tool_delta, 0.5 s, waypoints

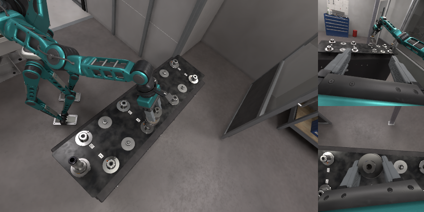R 137 561 291, 43 88 -20, -42 0 -91, 52. L -208 446 932, 53 7 -85, -85 -5 -53, 94. Camera 730, 23 84 49, 96 -27 0

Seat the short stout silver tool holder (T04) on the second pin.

R490500515500501500490 L500501498500500500500
